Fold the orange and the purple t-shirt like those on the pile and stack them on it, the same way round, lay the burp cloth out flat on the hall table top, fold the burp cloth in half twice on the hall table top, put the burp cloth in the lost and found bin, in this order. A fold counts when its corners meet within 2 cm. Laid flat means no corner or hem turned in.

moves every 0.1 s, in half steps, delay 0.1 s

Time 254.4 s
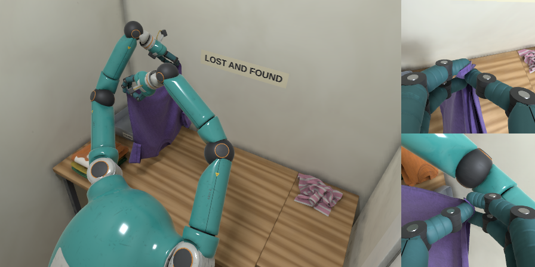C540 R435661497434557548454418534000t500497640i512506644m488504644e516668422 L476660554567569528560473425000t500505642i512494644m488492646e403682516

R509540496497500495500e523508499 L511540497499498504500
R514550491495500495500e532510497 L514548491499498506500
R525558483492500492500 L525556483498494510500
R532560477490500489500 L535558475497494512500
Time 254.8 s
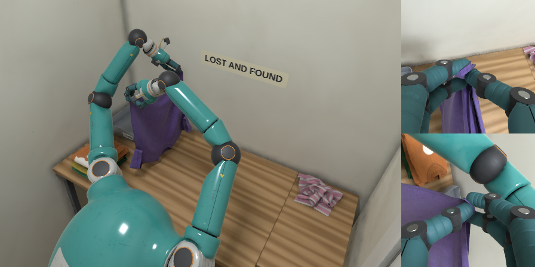C540 R438671495437562546450422537000t500497640i512506644m488504644e523671422 L480671552562572529564475427000t500505642i512494644m488492646e400686517

R541554473491500487500 L542554469497494512500
R547548468491500487500 L547548466497492512500
R550546463491500487500 L552548463499492514500
R550546463491498487500e542504477 L553548461499494514500
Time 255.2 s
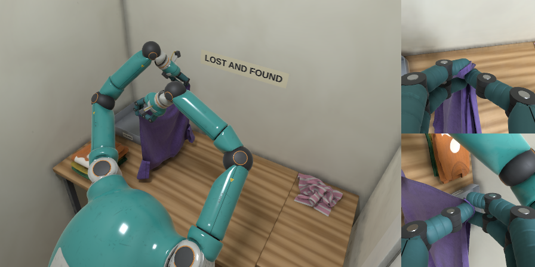C540 R448683488443571542444429542000t500497640i512506644m488504644e533674419 L490682544553578532570480431000t500504642i512494644m488492646e405687519

R546546464491498487500e539504476 L551548461499494512500
R543548465491500487500 L550548463497494512500
R543548467492500490500 L550548465497496512500e541496502
R547550468492500490500 L549552467500496510500
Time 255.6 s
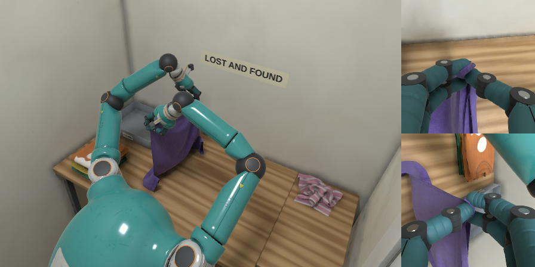C540 R458694480449578537438437546000t500497640i512506644m488504644e542676414 L501693536544584533574486434000t500504642i512494644m488492646e414687519

R547550468492500490500 L547550468500494510500
R547552468492500490500 L546552470500496510500
R549552467492500490500 L547552468500496510500
R551554467492500492500 L545554466498496510500
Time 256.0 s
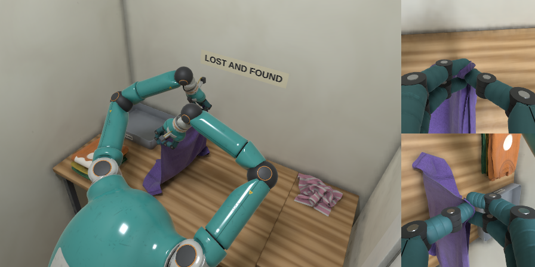C540 R469705472455583533433444549000t500498640i512506644m488504644e551681408 L510704529536587534577492437000t500504642i512494644m488492646e424688520

R551554469494500492500e536518470 L545554466498496510500
R549554469494500492500 L545556468500496510500
R544552470494500492500 L544556470500496510500
R542554471496500493500 L546556470500496508500i500513494
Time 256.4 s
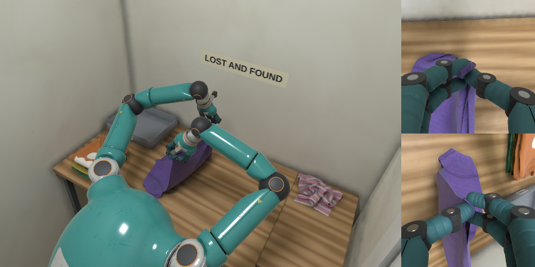C540 R478716466459586530431450552000t500498640i512506644m488504644e557685403 L519715522529589534579497439000t500504642i512494644m488492646e433690519

R542558469496500493500 L544558470500496508500
R545558468496500493500 L544556471500498508500m500516492
R545558468494500492500 L546556470498498510500
R544558470493500494500e525522465 L546556470498496510500
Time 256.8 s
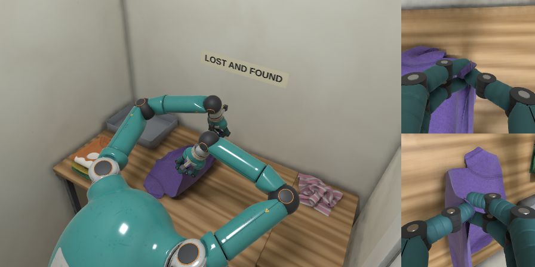C540 R489730458465590526428456554000t500498640i512506644m488504644e566693394 L530729515521592534581503442000t500504642i512494644m488492646e448695515

R542556469495498495500 L547554468500496508500
R541554467496498493500 L548552464500498508500
R541550467496500493500 L548552464501498506500
R543550465495500495500 L549556467501498506500
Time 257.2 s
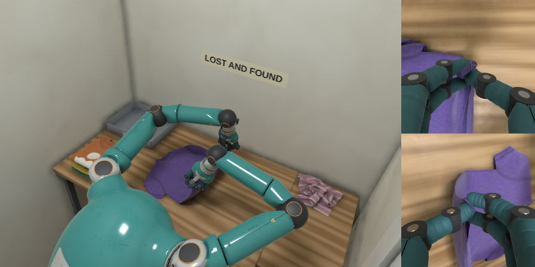C540 R498741452468592523426460554000t500498640i512506644m488504644e570696388 L539740508515593534582508443000t500504642i512494644m488492646e458698511

R543552465495500495500 L549558467500498508500
R543554465496500493500 L547558466500498508500
R546556464496500493500e516518452 L547556466501498506500
R548556464495500495500e515518448 L547550466501498506500
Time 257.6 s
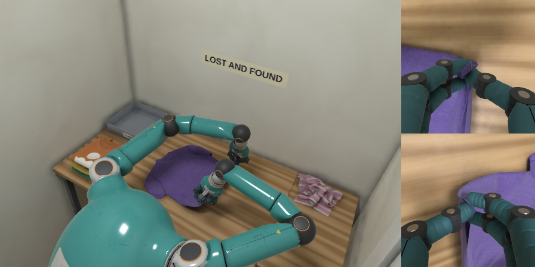C540 R509754443473594520424466556000t500498640i512506644m488504644e575703375 L551754500508593535583513445000t500504642i512494644m488492646e474705500

R549552467495500495500e512518449 L547548466502498509500
R549548467495500495500 L549548467502498509500
R542540471497500495500 L544544470502498509500
R533534475497502495500 L539538474502498509500
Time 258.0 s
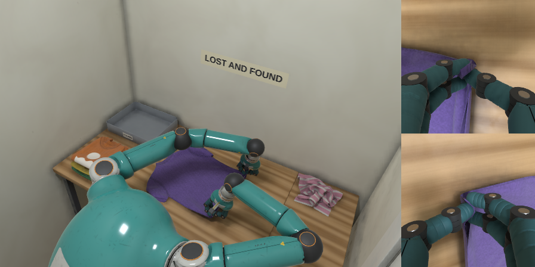C540 R519765436476595517423470556000t500498640i512506644m488504644e577707365 L561764492500593536582520447000t500504642i512494644m488492646e487711484

R526528479 L529530480501498506500
R518518484499500498500 L518518486501498504500
R511510490 L508508494
L502502499
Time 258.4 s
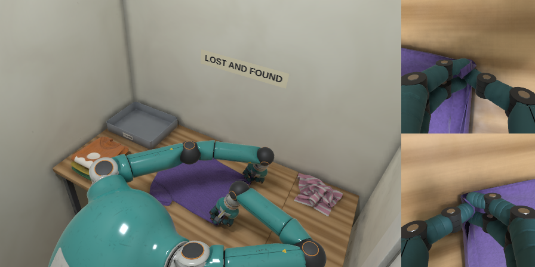C540 R523769432478596516423472557000t500498640i512506644m488504644e577709360 L565769489496593536582524448000t500504642i512494644m488492646e493715472

hold
hold
R500500500497500497500t500518489 L502500499499500498500
R504500499495500495500t500511494i500487494m500489494 L505500497497502495500t500491496i500508497m500511495
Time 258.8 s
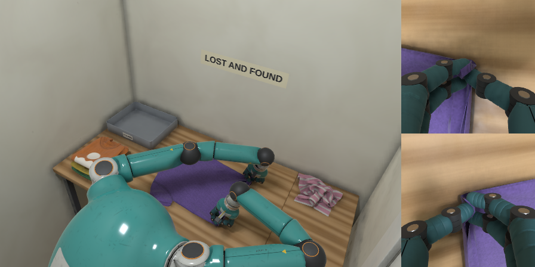C540 R523770432478596515423473557000t500498640i512506644m488504644e577709360 L565769489497593536582523448000t500504642i512494644m488492646e492715472

R507498496494500492500t500496502i500501500m500503500 L509500496494502492500t500505501i500496500m500499499
R511498490493500488500t500488505i500507502m500509502 L512500493492504490500t500510504i500492502m500494501
R515498487491500486500t500479505i500515502m500517502 L515500489493504488500t500519504i500484502m500487501
R520498486489500487500t500479504i500515502m500517502 L520500486493504486500t500517503i500486502m500486501
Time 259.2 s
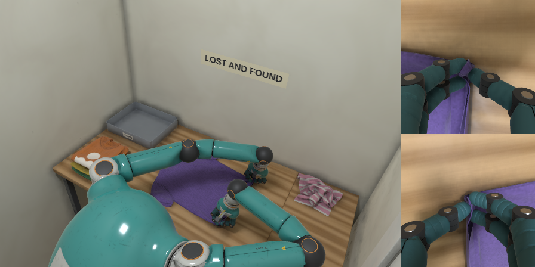C540 R526769430486599510421483559009t500487645i512513646m488513646e577707363 L568769487505595531582514445011t500514645i512487646m488486646e491714476

R524498485489500487500t500490501i500509500m500509501 L524500485493504486500t500509500i500492500m500492500
R523500483491500487500i500503500 L524500485495504488500t500501500m500498500
R520500484491500486500 L520500486495504488500t500500499i500499500m500499500
R515496487491500486500t500499500i500502500m500502500 L515498487495504488500t500502500i500497500m500497500
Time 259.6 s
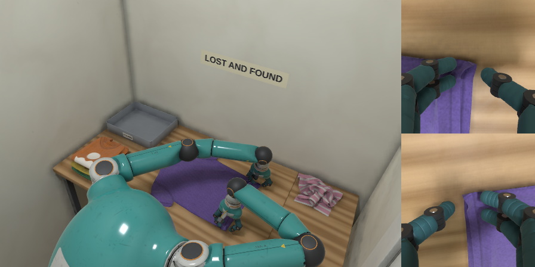C540 R531769426496600502420496559028t500476646i512522647m488522647e577706364 L573769484515595527581504442027t500523646i512479646m488479647e490715477

R508486492494500490500 L510486492494504490500
R505476497t500498500i500503500m500503500 L506476493492504492500t500503500i500497500m500497500
R502470500t500498500 L501470496493502496500
R502472500t500498500i500502500m500502500e497480495 L499472498494502499500i500498500
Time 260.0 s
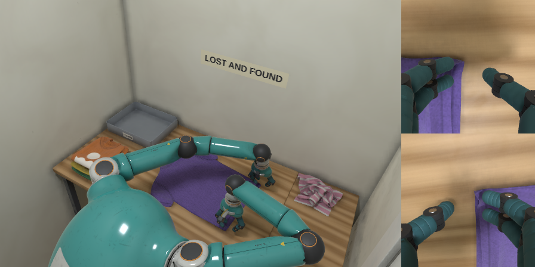C540 R532765425500600500420501560033t500475646i512524647m488525647e576703364 L574765482520596521580496440034t500526645i512476647m488475647e489713481

R502476500 L499474498m500499500
R500478500t500499500i500501500 L498478500497500497500t500501500
R500484500 L500484500
R501488502 L501486502498500500500
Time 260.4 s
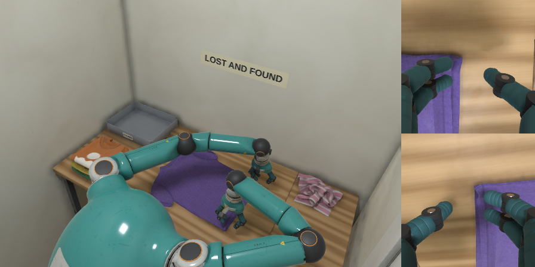C540 R533760425500600500420500559035t500473646i512526647m488526647e576700364 L574760482522596519580493440036t500527645i512474647m488474647e488710482

hold
hold
hold
R503496505500494500500e499506504 L492494506500498500500
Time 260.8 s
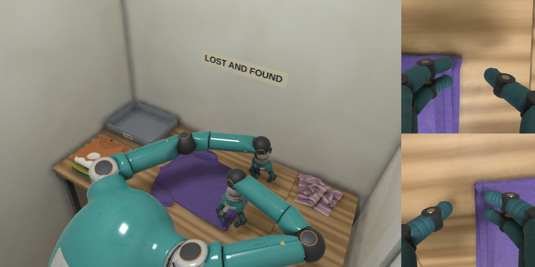C540 R533759425500600500420501560036t500473646i512526647m488526647e576700364 L574759482522596518580493440036t500527645i512474647m488474647e488710481

R506490510500490500500e501508504 L484490517498494501500
R509484514500484500500e501504506 L473484528496488501500
R514480520500476500500e498494510 L467476535496484501500
R518478527500470500500 L461480542495480503500
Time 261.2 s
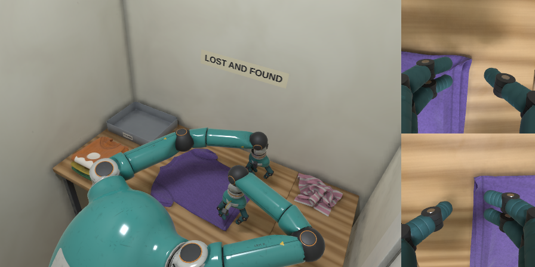C540 R535756428500600500413500549036t500473646i512526647m488526647e575700365 L569755487520596518584493447036t500527645i512474647m488474647e484709488

R521476532500468500500 L459476544493478502500
R523478532498468500500 L458476547493478502500
R525478535500466500500 L455476551493478502500
R525480535500466500500 L455480549493478504500
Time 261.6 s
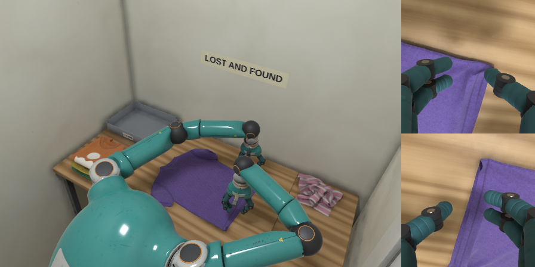C540 R540751435500600499403500526036t500473646i512526647m488526647e575700370 L560750498515597516592492462036t500527645i512474647m488474647e478707496

R525484535500466500500 L453484548493478504500
R525486535500466500500 L456490547493478502500
R523490534500468498500 L456492545493478502500
R522492536500468498500 L457494543493478502500
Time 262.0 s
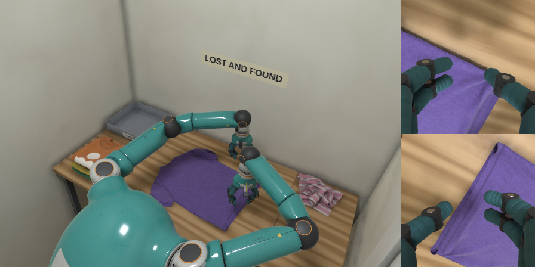C540 R545748443500600499400500500036t500473646i512526647m488526647e574701375 L550747508511599513597492478036t500527645i512474647m488474647e470706504

R524494539500466500500 L455494543495476503500
R527496541500466500500e493502531 L455498543495474503500
R528498546502466500500t500501500i500499500m500499500e490498533 L457500541493472502500
R529500544502468500500 L456502539493470502500
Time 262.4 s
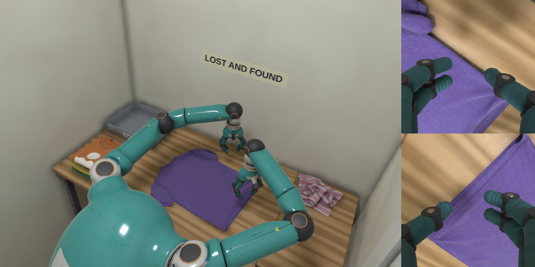C540 R551747452500600499403500475035t500473646i512526647m488526647e573701382 L540747518507599510600493498036t500527645i512474647m488474647e463706510

R529502544500466498500 L456504539495470503500
R526504547500466498500 L458502539495470503500
R525508549500466500500 L458502539493470502500
R527508552500466500500 L460502540494470501500
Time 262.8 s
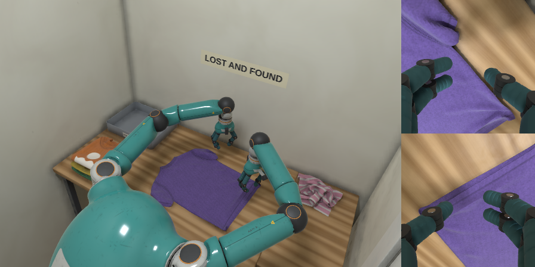C540 R557748462500600499413499451034t500474646i512525647m488525647e570703391 L531747526503600507598495522036t500527645i512474647m488474647e456707514

R524508553502468499500t500501500i500499500m500499500 L462502538494472501500
R520512552502468499500 L462504536493472502500
R520514552500466498500t500502500 L461506536495470503500
R521514548500470498500t500501500 L463506532495472503500
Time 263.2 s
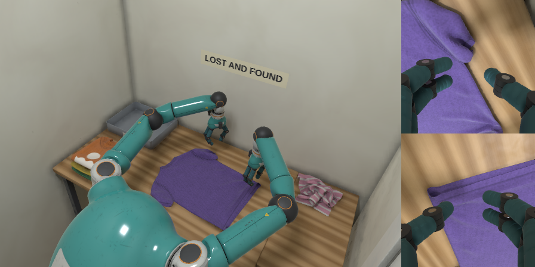C540 R563750474500600499428499430032t500475646i512524647m488524647e565706401 L522748535501600503590498543036t500527645i512474647m488474647e450708517

R516512543502474500500 L469506525496478501500
R512510534502480500500 L477504517498484501500
R508508525500486498500 L483504512498488501500
L490502506
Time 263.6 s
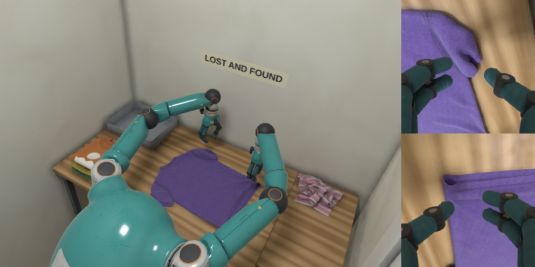C540 R566752482500600499440500420031t500476646i512524647m488524647e561707409 L517749539500600500584500555036t500527645i512474647m488474647e447708519

L498500501500498500500
hold
R500500500
Lt500499500
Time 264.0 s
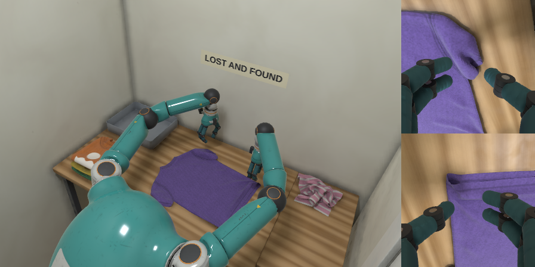C540 R566752482501600500440500420031t500476646i512524647m488524647e560707409 L517749539500600500583500556036t500527645i512474647m488474647e446708519

R501504502e499494498 L498504501500496500500
R503510503 L498510501500492500500m500501500
R505514505 L496516501500488500500t500496499i500503499m500504499
R505522505 L496526501500482500500t500498500i500503500m500503500
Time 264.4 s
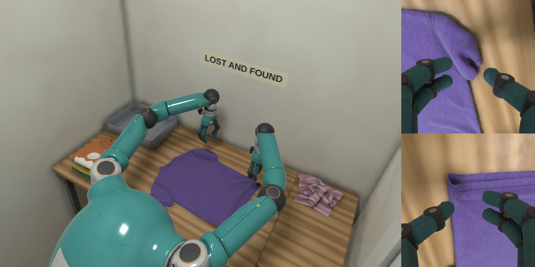C540 R566754482501600500440500420031t500476646i512524647m488524647e560706409 L516750539500600500581500559035t500526645i512474646m488475647e446708519

R504524507 L496528499500478500500t500494499i500504499m500505499
R504530507 L499530498500476500500t500498500i500502500m500502500
R503534505 L498534500500476500500t500496499i500503499m500503499
R503536503 L498538501500476500500t500490497i500508498m500508498
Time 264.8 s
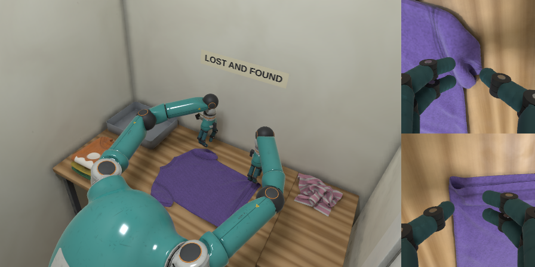C540 R567761484501600499440500420031t500476646i512524647m488524647e560710410 L515758539500600500568500573026t500521645i512478646m488479646e444712521

R504538501 L498542500500482500500t500499500i500500501m500501500
R501538502 L500542498500490500500t500504501m500498501
R501536502 L500538498500494500500t500506502
R502532500 L498534500500496500500
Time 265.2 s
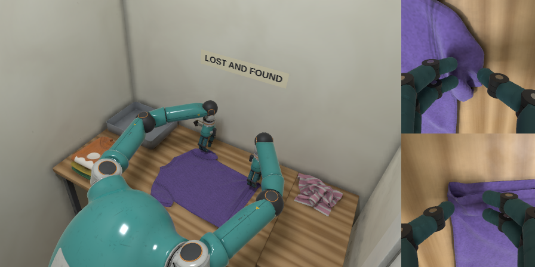C540 R568768484501600499440500420031t500476646i512524647m488524647e560714410 L515766539499600500561500579023t500520644i512479646m488481646e443715521

R502524500 L498526500
R502516500 L498518501500498500500
hold
R500502500
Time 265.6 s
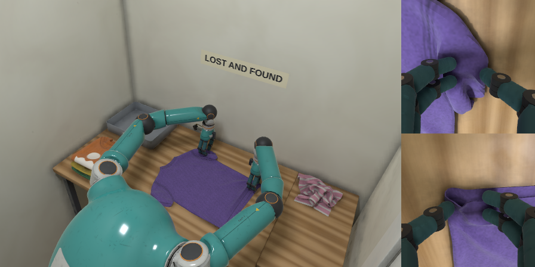C540 R568773484501600499440500420031t500476646i512524647m488524647e560717410 L515771539499600500559500581026t500522645i512479647m488480646e442718522

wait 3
R500502500 L500502500
R500504500 L500504500
R500506500 L500506500
R500506500 L500508500
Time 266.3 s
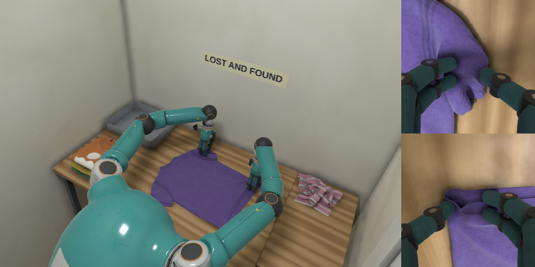C540 R568773484501600500440500420031t500476646i512524647m488524647e560717410 L515771539499600500559500581026t500522645i512479647m488480646e442718522

R500508500 L500508500
L500508500
L500508500m500499500
L500508500
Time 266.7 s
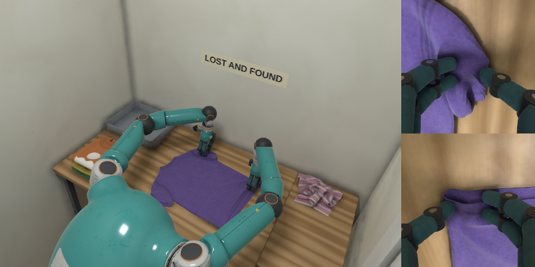C540 R568774484501600500440500420031t500476646i512524647m488524646e560718410 L515772539500600500559500581026t500522645i512479647m488480646e442719522

R500508500 Lm500498501
hold
Lm500497502
R502508500500500500500
Rt500499500
Lm500496502
Rt500503499i500498499m500499500 Lt500497499i500503499m500501500
R500508498t500510497i500493498m500494499 L500508500t500491497i500507498m500506499
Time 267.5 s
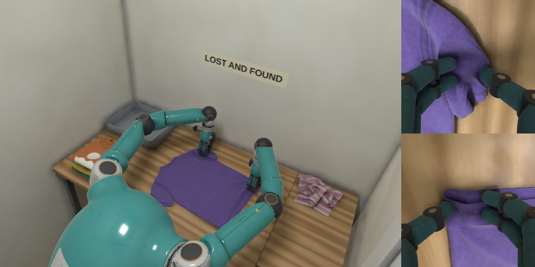C540 R568774484500600500440500420030t500476645i512523646m488523646e560718410 L515772539500600500559500581025t500522645i512479646m488480646e442719522

R499508498t500519493i500486496m500487496 L499508498t500483494i500514496m500512496
R499506498t500526488i500480493m500480493 Lt500477489i500519493m500518493
R500506498t500524488i500480492m500480492 L498506500t500479489i500518492m500518493
R499504498t500513495i500487496m500487496 Lt500489495i500511496m500511497
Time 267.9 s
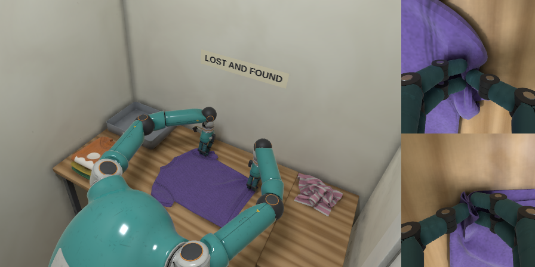C540 R568775483500600500440500420000t500496638i512509642m488510642e561718409 L515774539499600500559500580000t500505639i512492642m488492642e441719522

R499504498t500509497i500490497m500490498 L497502497t500492498i500508498m500508499
R499504496t500507498i500492498m500492498 L497504497t500494499i500507499m500506499
R499506496t500509497i500491497m500491498 L499506498t500491497i500509497m500508498
R499508496t500508497m500492498 L499508498t500492497i500508497
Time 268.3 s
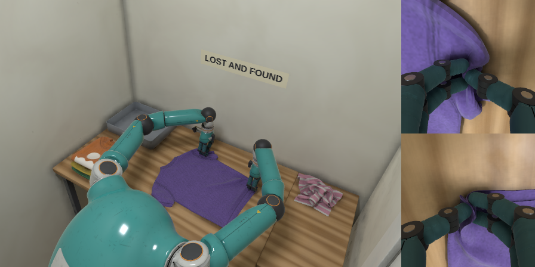C540 R567774483501600500440500420000t500495640i512509644m488509643e562718409 L514773538500600500559500581000t500505641i512493644m488493643e441719522

R497510495t500511495i500488495m500489496 L497508497t500491496i500509496
R497510495i500489495 L497508497t500492497i500508497
Rt500517490i500484492m500485493 L497508497t500486493i500512494m500511495
R497508495t500519490i500483492m500483493 L497508497i500513494m500512495
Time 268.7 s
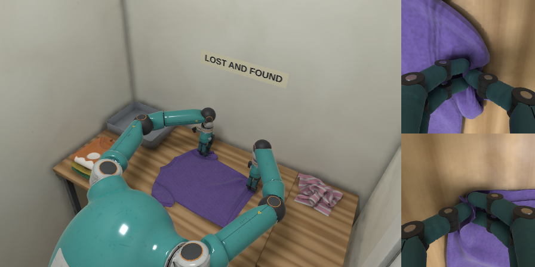C540 R567774482501600500440501420000t500495641i512508644m488508643e562718408 L514773538500600501559500581000t500505641i512493644m488494643e440719522

Rt500519489m500483492 L497508497t500481489i500517492m500516493
R497510495i500483492 L497508495t500480488i500518491m500517492
Rt500519488i500482491m500482492
R499508498 Lt500479488m500517492
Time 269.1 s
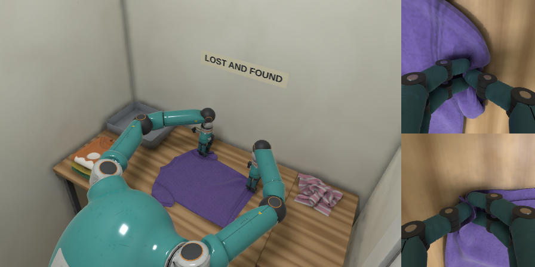C540 R566774482501600500440501420000t500495641i512508644m488508644e563718407 L513773537500600501559500581000t500505641i512494644m488495643e440719522

hold
Rt500520488 Li500518490
Lt500479487
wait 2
R500508498 L499506498
R499506496500500498500 L497502497500500500500
R498502493503500497500 L495496497502500499500
R496498493505500497500 L495492497
